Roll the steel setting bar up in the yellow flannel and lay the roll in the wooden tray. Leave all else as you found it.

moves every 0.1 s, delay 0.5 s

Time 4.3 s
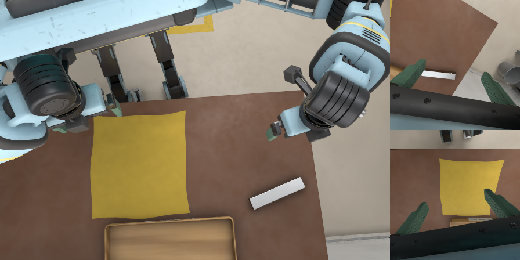C577 R444667293500600499596500528110e380648267 L554675288500600500596500528110e585654351

hold
B501502494
B503506480
B505512462
B507516448
B508518441
B508518442
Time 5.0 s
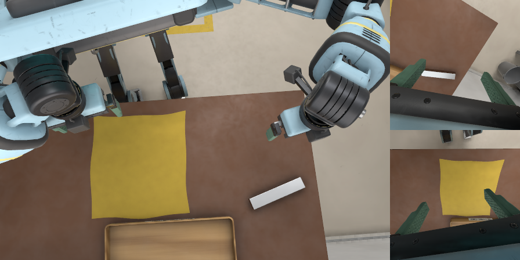C577 R443667293500600499596500528110e380648268 L554675288500600500596500527110e585654350

B507515452
B504510468
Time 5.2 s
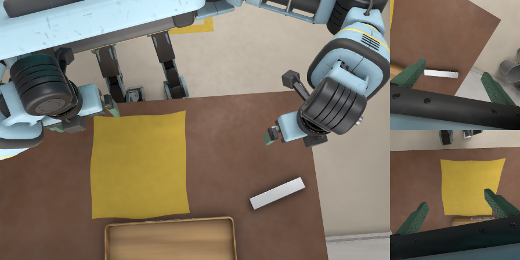C577 R441667293500600499597500523110e377648271 L551674282500600500597500522110e586654342

B502504487
hold
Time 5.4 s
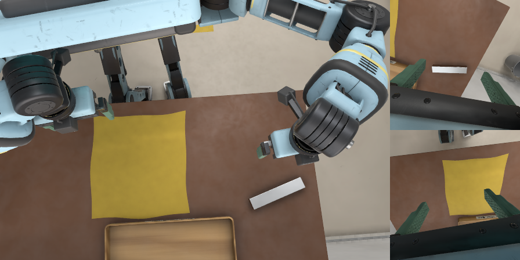C577 R437667293500600499599500514110e371648277 L546675272500600500599500514110e586654329

hold
hold
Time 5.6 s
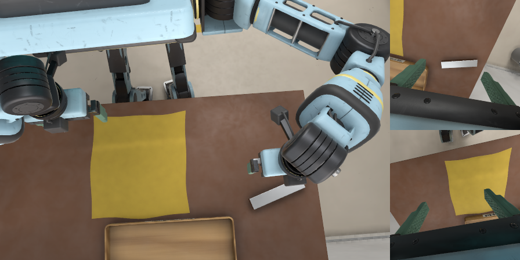C577 R434667293500600499600500506110e367648282 L541675264500600500600500506110e585654318

hold
R500501498500501500493 L501501500500501500491
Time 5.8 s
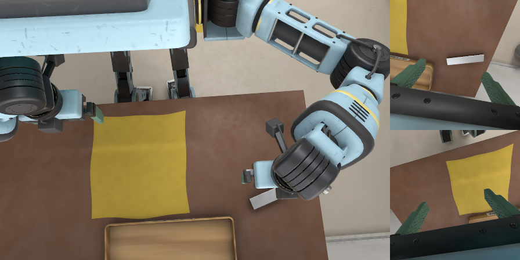C577 R433667293500600499600500504110e365648284 L540675261500600500600500503110e584654314

R497507491500508500500e489495505 L502505499500506500500e502498504
R493513483500515500491e479489511 L503510497500512500483e503497505
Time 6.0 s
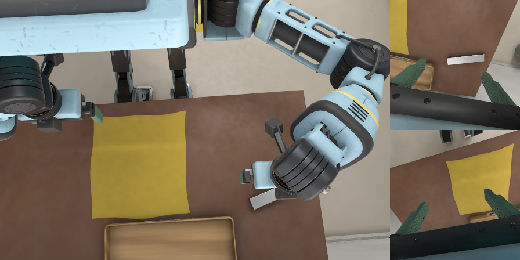C577 R433667293500600499600500504110e366648284 L539675262500600500600500504110e584654315

R491515479500519500500e477486514 L505513497500514500500e504497506
R491515479500519500493e480486514 L505515497500515500491e505498507
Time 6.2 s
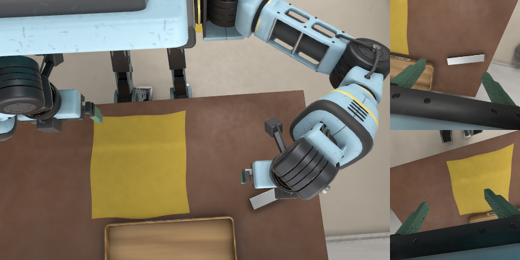C577 R433667293500600499600500504110e366648284 L539675262500600500600500504110e584654315

R491514481500519500500e483486513 L505514497500515500500e503497507
R492513481500519500493e487491510 L504513497500515500490e503497505
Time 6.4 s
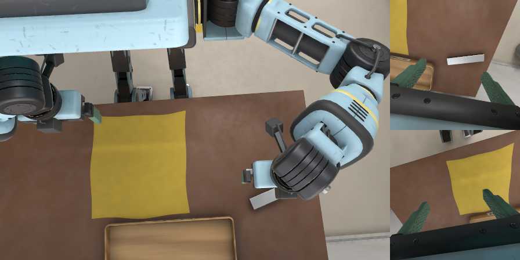C577 R433668291499600500600501499103e364648284 L540676262500600500600500500101e585653315

R491513480499519500500 L505513497500514500500e503501504
R490514479499519500493 L506515497500514500491
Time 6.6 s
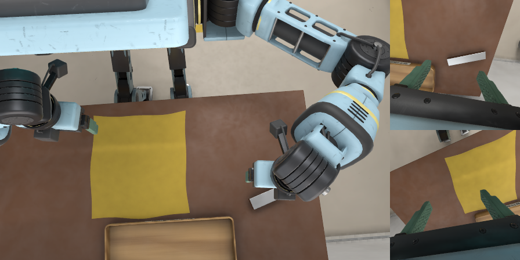C577 R431672287499600500599501485096e359645287 L541678261500600500599500489091e585653316

R489515479500519500500 L506515497500515500500
R489516479500519500493 L506515496500515500495
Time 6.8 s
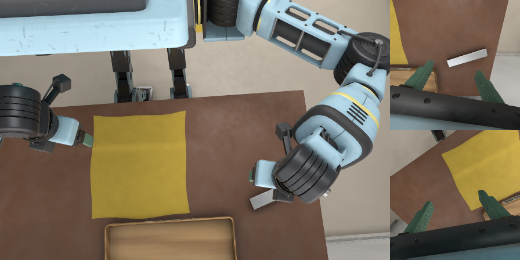C577 R429675283499600500596501471089e355642290 L542682260500600500598500478082e586652318

R490516479500519500500 L505513496500515500500
R491516480500519500494 L505513497500514500500
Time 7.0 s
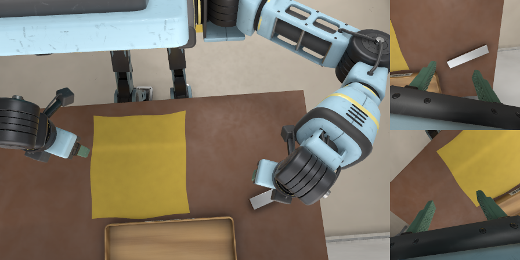C577 R427678279499600500591501458082e353641292 L543684260500600500595500468072e587652319

R492516480499519500500 L506513497499514500500
R492515479499519500493 L506514497500515500500
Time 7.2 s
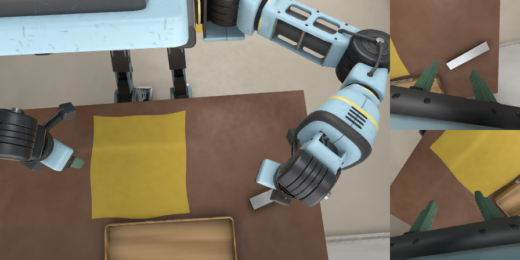C577 R424681274499600500584501445075e352643292 L544688259500600500590500457063e588654319

R491515479500519500500 L505514497500515500500
R489515478500519500493e497503501 L505514497500514500500
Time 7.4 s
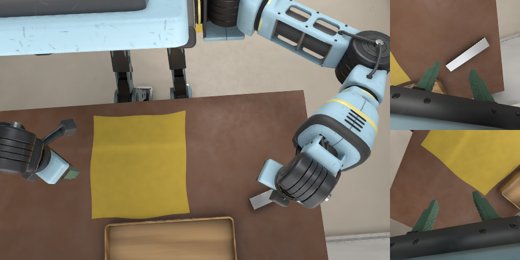C577 R422684269499600500575501434068e350645292 L545691258500600501585501447058e588655319

R490515478499519500500e499503500 L506513498500514500500
R491514478499519500493 L505513498500515500500e501502502
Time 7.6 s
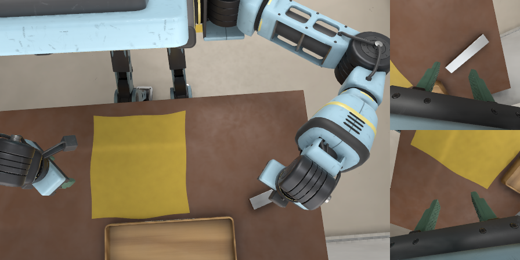C577 R420688265499600500565501424062e349647292 L547694257500600500579500439058e588657320

R491515479500519500500 L505513497500515500500
R491515479500519500493 L505512496500514500500
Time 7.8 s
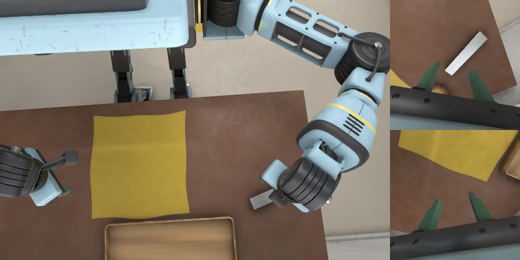C577 R418691261499600501553501415055e349649292 L548697257500600500571501430058e589658320

R492516480500518500500 L505513496500514500500
R493515482499517500500 L505511496499514500500
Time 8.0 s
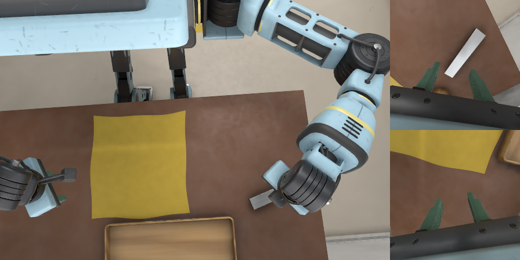C577 R416694256499600500540501408048e349649292 L549699256500600500564501423058e589660320

R495510489499511500500 L503507498500509500500
hold
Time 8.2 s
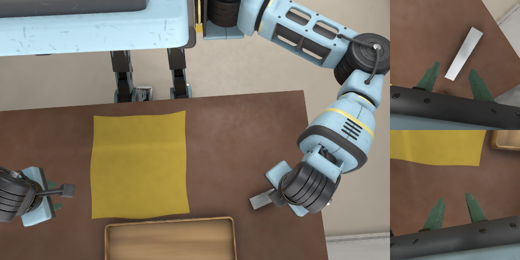C577 R414697251499600500526501404041e349651291 L550702256500600500554501416058e589660320

L500500500
R500499500500500500500
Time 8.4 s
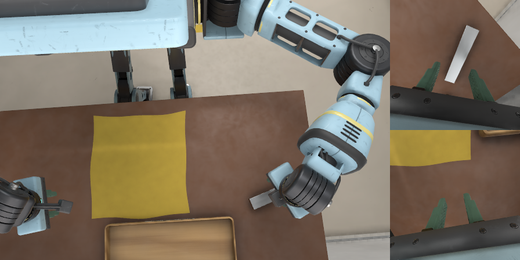C577 R412701247499600501513501401034e349653291 L551705255500600501545501411058e589661320

hold
L500502500
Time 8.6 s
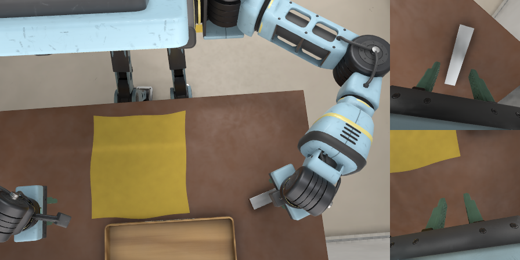C577 R411703244499600501503501400034e349654290 L552707254500600501538501408058e590662320

L502510500499500500500
L504518500
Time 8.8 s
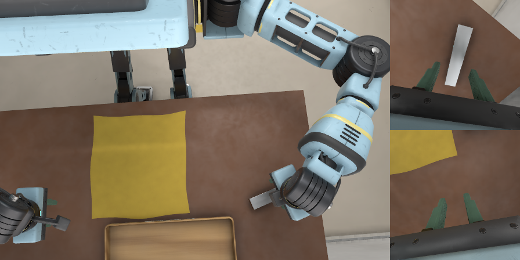C577 R411703244499600500503500400034e349654290 L552707254500600501538501407058e590662320

L504523500
L502522499
L500519500
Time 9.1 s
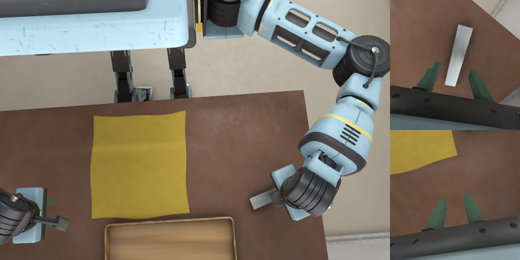C577 R411703244499600500503500400034e349654290 L552707254500600501538501407058e590662320

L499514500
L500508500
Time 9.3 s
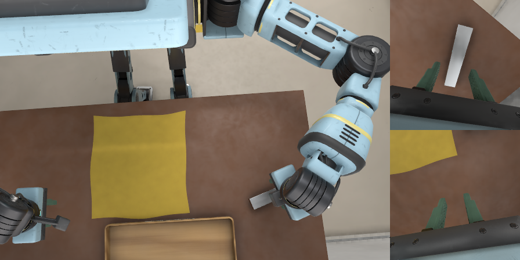C577 R411703244499600500503500400034e349654290 L552710254500600500538500407058e590664321

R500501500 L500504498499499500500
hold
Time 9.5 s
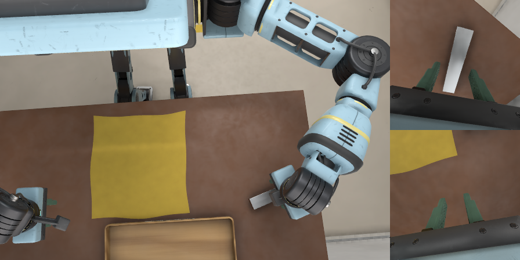C577 R411703244499600500503500400034e349654290 L553715254500600500538500407058e590665321

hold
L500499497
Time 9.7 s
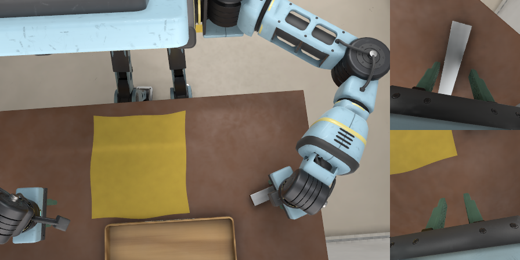C577 R411703244499600500503500400034e349654290 L553718254500600500538500407058e591667322

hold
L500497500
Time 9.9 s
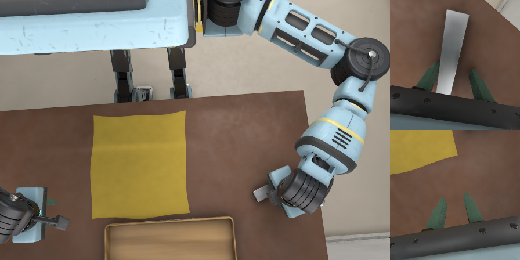C577 R411703244499600500503500400034e349654290 L553719255500600500538500407059e591667322

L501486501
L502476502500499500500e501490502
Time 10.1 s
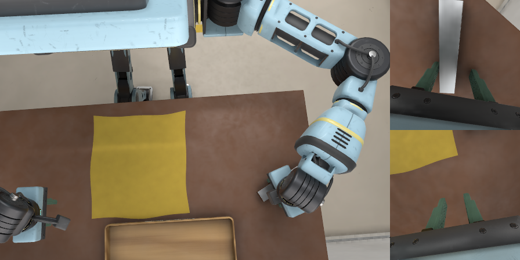C577 R411703244499600500503500400034e349654290 L553720255500600500538500408058e591667322

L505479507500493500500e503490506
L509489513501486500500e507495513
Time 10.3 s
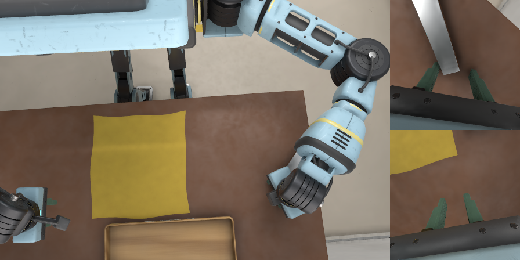C577 R410703244499600500503500400034e349654290 L553720254500600500538500408058e591667322

L512496517500482500500
L513501518500482500500
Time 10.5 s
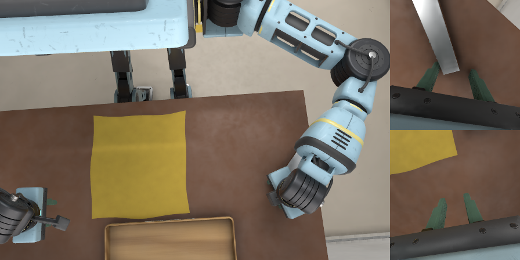C577 R411703244499600500503500400034e349654290 L553719254500600500539500408058e591666322

L511507515500484500500
L508514511500488500500
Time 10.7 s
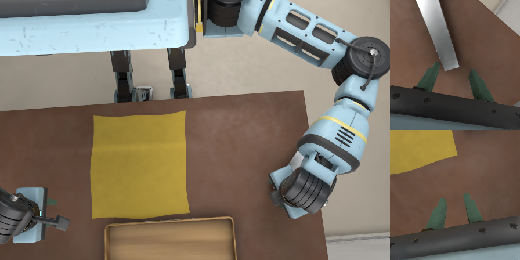C577 R411703244499600500503500400034e349654290 L554713255500600499540499408058e591664323

L504519507500494500500
L501520504
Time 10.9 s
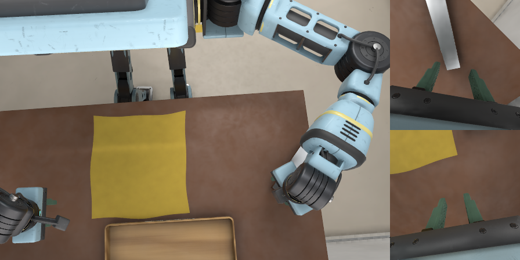C577 R411703244499600500503500400034e349654290 L556711258500600499551500414058e593664327

L500514502
hold
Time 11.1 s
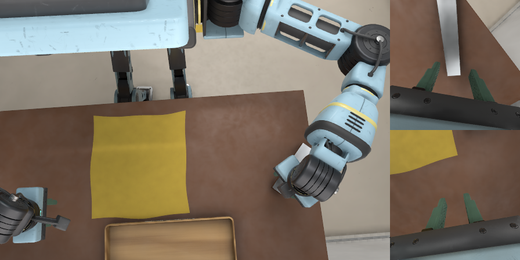C577 R411703244499600500503500400034e349654290 L559712262500600499562499422058e595664331

hold
hold
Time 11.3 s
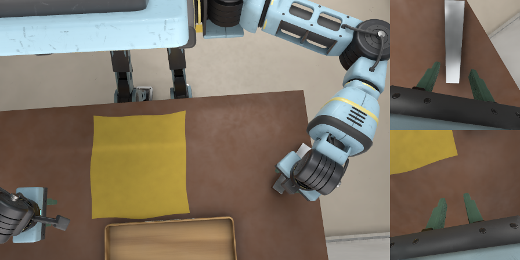C577 R411703244499600500503500400034e349654290 L560715264500600499568499427058e596666333

L503500507500494500500
L507500514500489500500
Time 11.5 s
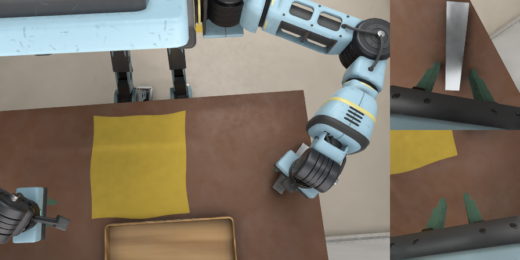C577 R411703244499600500503500400034e349654290 L560720264500600499568499427058e596667333

L509500514500488500500
L507500510500490500500
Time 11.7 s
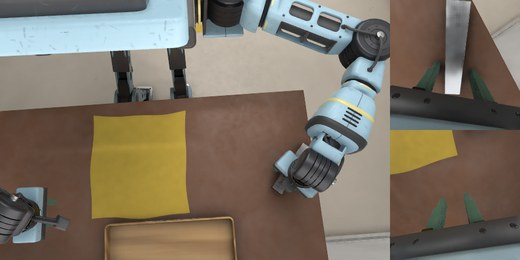C577 R411703244499600500503500400034e349654290 L560720264500600499568499427058e596667333

L504500505
hold
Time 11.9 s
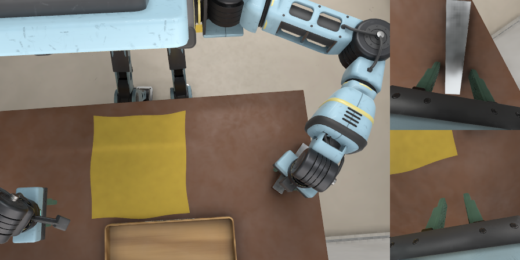C577 R411703244499600500503500400034e349654290 L560720265500600499569499427058e597667334

hold
L500500500501500500460
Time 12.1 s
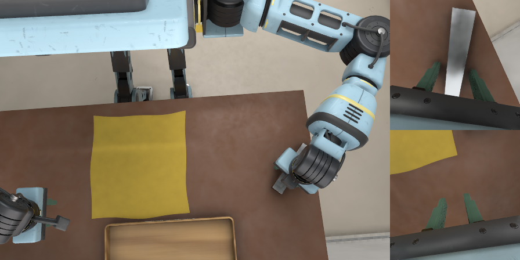C577 R411703244499600500503500400034e349654290 L562720268500600499575499434058e598667338

L500500500501500500460
L500500500500500500460
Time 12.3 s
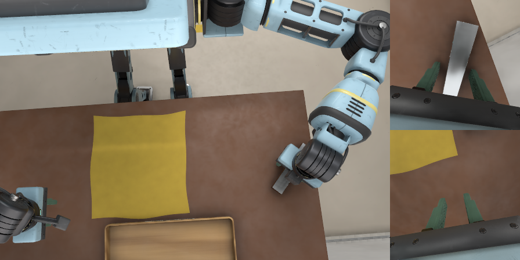C577 R411703244499600500503500400034e349654290 L563720270500600499579499439058e599667339

L500500500500500500460
hold
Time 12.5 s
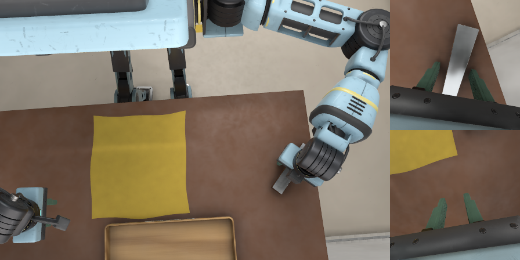C577 R411703244499600500503500400034e349654290 L564720270500600499579499439058e599667339

hold
L500498500
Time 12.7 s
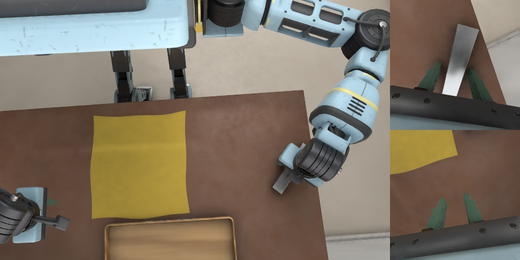C577 R411703244499600500503500400034e349654290 L564720270500600500579500439040e598667339

L500488500
L501475500
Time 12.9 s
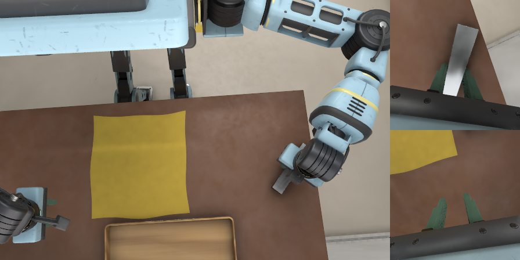C577 R411703244499600500503500400034e349654290 L564720270500600500579500439030e598667339

L498464499499500500500
L494461499e498488494
L486465498500505500500e497488491
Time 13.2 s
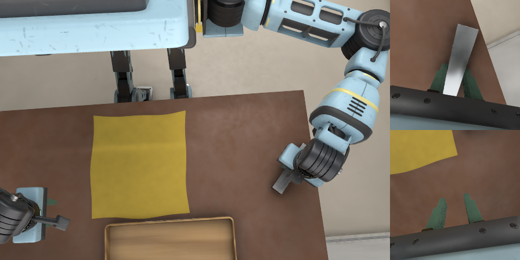C577 R411703244499600500503500400034e349654290 L564720270500600500579500439030e598667339

L481474498500509500500e494491488
L486486499500507500500e496496492
